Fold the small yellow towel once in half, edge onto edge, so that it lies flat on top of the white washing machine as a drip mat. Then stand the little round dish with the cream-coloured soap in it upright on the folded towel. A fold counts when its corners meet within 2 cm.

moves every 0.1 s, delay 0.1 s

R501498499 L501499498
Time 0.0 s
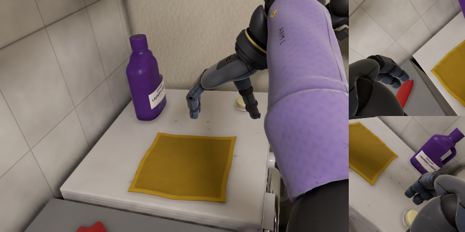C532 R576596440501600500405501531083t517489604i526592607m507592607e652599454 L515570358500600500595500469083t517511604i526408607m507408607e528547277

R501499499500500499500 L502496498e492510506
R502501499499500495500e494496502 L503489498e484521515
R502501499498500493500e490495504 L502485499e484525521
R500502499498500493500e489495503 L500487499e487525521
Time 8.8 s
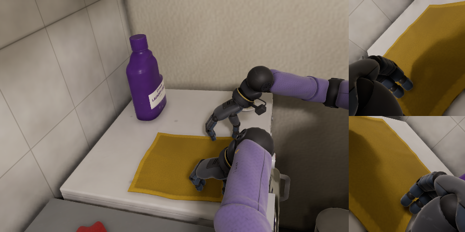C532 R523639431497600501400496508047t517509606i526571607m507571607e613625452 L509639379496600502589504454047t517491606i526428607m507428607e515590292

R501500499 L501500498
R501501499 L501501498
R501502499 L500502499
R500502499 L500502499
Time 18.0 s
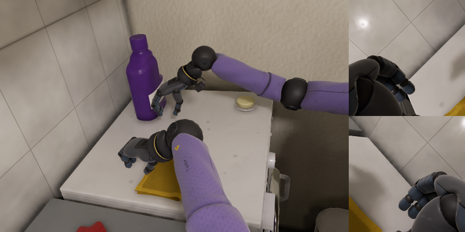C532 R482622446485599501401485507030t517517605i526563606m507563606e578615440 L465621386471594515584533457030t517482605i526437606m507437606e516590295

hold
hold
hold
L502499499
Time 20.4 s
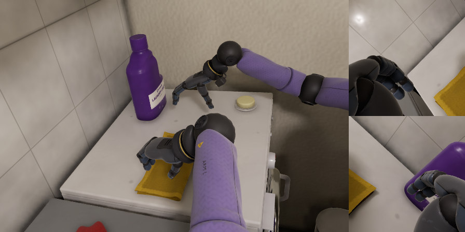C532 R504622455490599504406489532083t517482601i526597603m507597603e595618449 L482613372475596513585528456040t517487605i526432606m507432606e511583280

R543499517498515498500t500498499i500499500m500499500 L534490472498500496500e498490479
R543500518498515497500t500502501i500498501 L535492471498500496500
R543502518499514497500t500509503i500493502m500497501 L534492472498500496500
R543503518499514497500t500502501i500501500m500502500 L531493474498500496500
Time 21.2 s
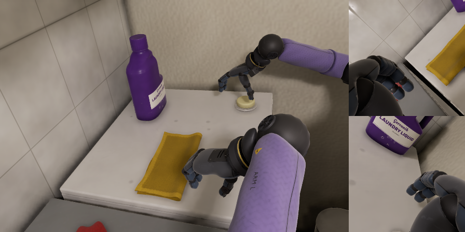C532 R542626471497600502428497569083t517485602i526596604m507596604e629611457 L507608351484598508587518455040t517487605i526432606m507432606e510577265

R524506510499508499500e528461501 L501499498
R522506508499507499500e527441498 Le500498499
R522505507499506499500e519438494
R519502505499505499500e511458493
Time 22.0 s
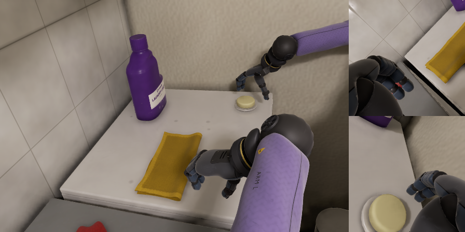C532 R555630476500600500439500579083t517484602i526597604m507597604e646579455 L507608351485599508588517455040t517487605i526432606m507432606e510576264

hold
R495499499501500501500
R490502501501499501500
R488508502501499501500
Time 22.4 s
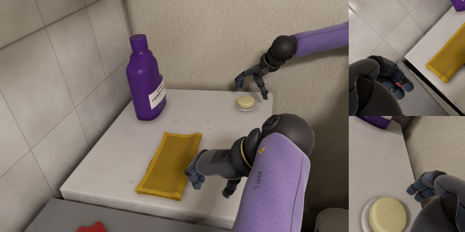C532 R553630476499600501439499579083t517484602i526597604m507597604e645581455 L507608351484598508588517455040t517487605i526432606m507432606e510576264

R489513501e485562504
R493518500e489544501
R498519498e495519500
R501516498e498508500
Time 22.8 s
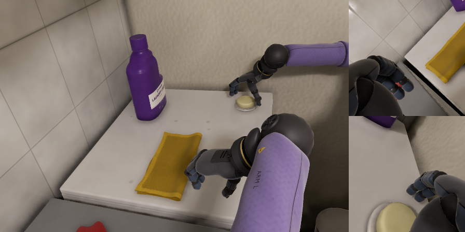C532 R549637478499600501439498579083t517484602i526597604m507597604e641600457 L507608351485599508588517455040t517487605i526432606m507432606e510576264

R501511499e500508499
R502504499
hold
hold
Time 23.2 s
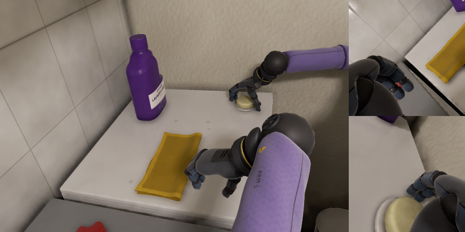C532 R549641477499600501439498579083t517484602i526597604m507597604e641602457 L507607351484598508587517455040t517487605i526432606m507432606e510576264

R501499499
hold
R502499499
hold
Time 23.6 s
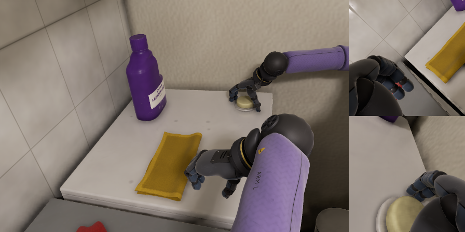C532 R549642477499600501439498579083t517484602i526597604m507597604e641602457 L507608351485599508588517455040t517487605i526432606m507432606e510576264

R502500499
R502500499
R502501499
Rt500503502i500494503m500494503
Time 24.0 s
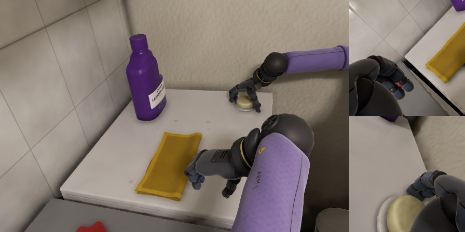C532 R549642477499600501439498579083t517484602i526597604m507597604e641602457 L507608351484598508588517455040t517487605i526432606m507432606e510576264

Rt500511504i500488502m500488502
Ri500488502m500488502
R502501499t500512503i500489501m500489501
hold
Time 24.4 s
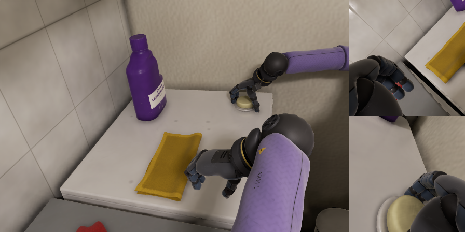C532 R549642477498600501439498579082t517490604i526587606m507587606e641602457 L507608351484598508588517455040t517487605i526432606m507432606e510576264

Ri500494500m500500501
R502502499i500495500
R502501499t500508501i500495500m500502500
Rt500505501
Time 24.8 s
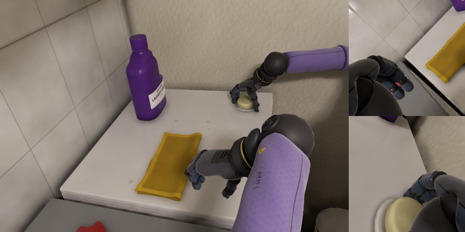C532 R549642477498600501439498579077t517492605i526584606m507584606e641602457 L507608351485598508588517455040t517487605i526432606m507432606e510576264

hold
R501501499
R501500499t500505501i500499500m500499500
Rt500512502i500494500m500497500
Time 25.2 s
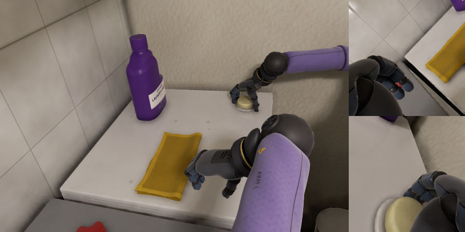C532 R549642477499600501439498579076t517493605i526584606m507584606e641602457 L507608351485599508588517455040t517487605i526432606m507432606e510576264

Rt500521502i500488500m500494500
Rt501526502i500484500m500492501
hold
Rt501526501m500492500
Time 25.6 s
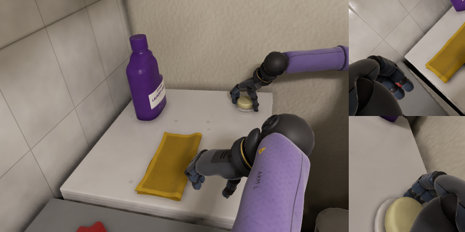C532 R549642477499600501439499579073t517495605i526583606m507583606e641602457 L507608351484598508588517455040t517487605i526432606m507432606e510576264

hold
Rm500492500
R501497499
R501487498
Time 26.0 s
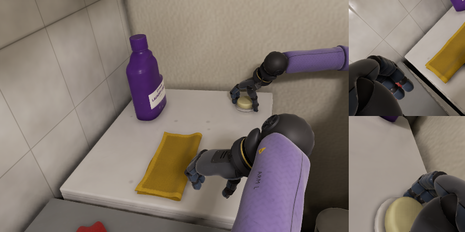C532 R549642477499600501439499579072t517495605i526583607m507583607e641602457 L507608351484598508588517455040t517487605i526432606m507432606e510576264

R499476496501499501500
R491471487501498501500
R481473477501496500500
R472481469501495500500t498524500i500484499m500491500
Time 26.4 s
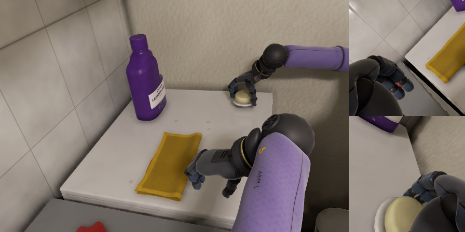C532 R546633474498600501437498578072t518496605i526583607m507583607e638605457 L507607351484598508588517455040t517487605i526432606m507432606e510576264

R469487465501495500500
R468492464500494500500
R468494464500494500500
R468497465500494500500
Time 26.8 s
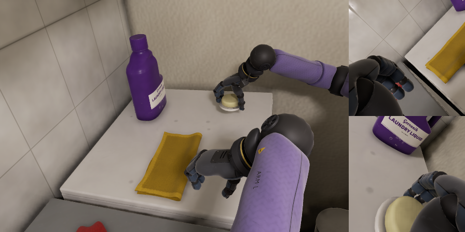C532 R532629460499600501430498572072t518496605i526584606m507584606e619617455 L507608351484599508588517455040t517487605i526432606m507432606e510576264

R468497465500494501500
R469498464500494501500
R469498464500494500500
R468499464500494500500
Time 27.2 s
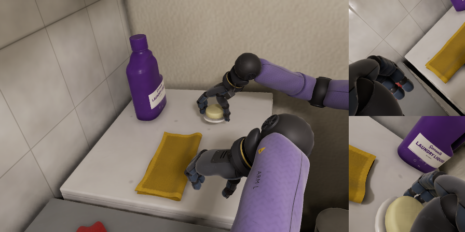C532 R517629445498600501424498565072t518496605i526584606m507584606e602622450 L507608351484598508588517455040t517487605i526432606m507432606e510576264

R468499464500494501500
R468500465501494501500t497523501i500483500
R468500465501495500500
R468501465500495500500
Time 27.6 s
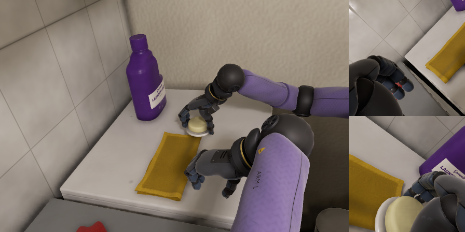C532 R502630431498600502419498558072t517496605i526584606m507584606e586623442 L507608351484598508588517455040t517487605i526432606m507432606e510576264

R469503465500494500500e472496477
R472507468500494501500e476497479
R475511471500495501500
R481513478500496500500
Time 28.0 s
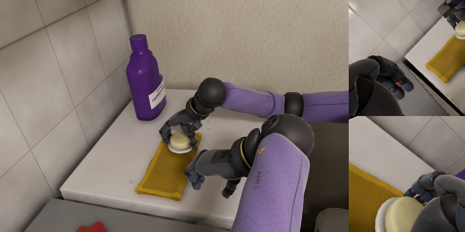C532 R489632417498600502414498552072t516496605i526583606m507584606e574622432 L507608350484598508588517455040t517487605i526432606m507432606e510576264

R487511485
R494506492500499501500
R499502497
Rt501525501i500484500
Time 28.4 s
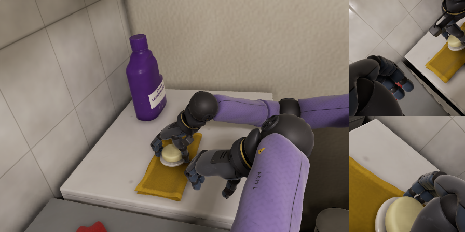C532 R484637411498600502413498549072t516496605i526583606m507584606e570624427 L507608350485598508588517455040t517487605i526432606m507432606e510576264

hold
hold
hold
hold
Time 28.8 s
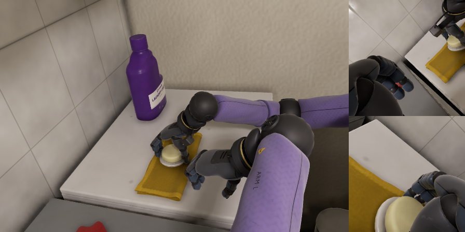C532 R484637411498600502413497549072t518496605i526584606m507584606e570624427 L507608350484598508588517455040t517487605i526432606m507432606e510576264

R501498500
hold
hold
hold
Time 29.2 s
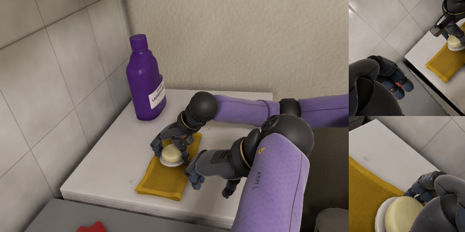C532 R484637412498600502413497549072t518496605i526584606m507584606e570624427 L507608350485598508588517455040t517487605i526432606m507432606e510576264

R501500500
R501502500
R501504500
R501504499
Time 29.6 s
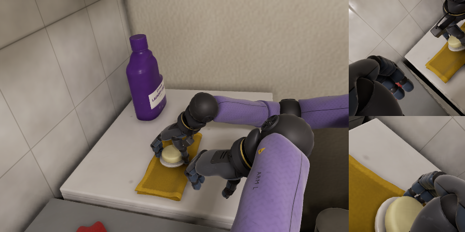C532 R483638412498600502413497549072t518496605i526584606m507584606e570624427 L507608350485598508588517455040t517487605i526432606m507432606e510576264

R501504499
R501504499
R501498499
hold
